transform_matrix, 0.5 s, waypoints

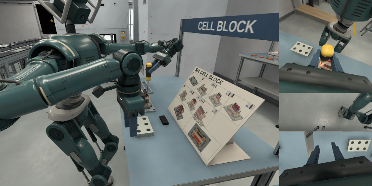R 363 -382 187, 0 0 -100, -47 88 0, 40. L 410 54 248, -72 -33 -61, -43 90 1, 33. Base. Camera 425 -765 484, -8 91 -42, 100 8 -1
right matrix: -0.883 -0.469 0.000 0.363 -0.469 0.883 -0.002 -0.382 0.001 -0.002 -1.000 0.187; gripper: 0.040
left matrix: -0.552 -0.428 -0.716 0.410 -0.269 0.904 -0.333 0.054 0.789 0.008 -0.614 0.248; gripper: 0.033
base: 0.000 0.000 0.000

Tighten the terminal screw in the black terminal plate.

right matrix: -0.884 -0.468 -0.001 0.363 -0.468 0.884 -0.003 -0.382 0.003 -0.002 -1.000 0.187
left matrix: -0.539 -0.487 -0.687 0.405 -0.299 0.873 -0.385 0.053 0.787 -0.002 -0.617 0.260; gripper: 0.000
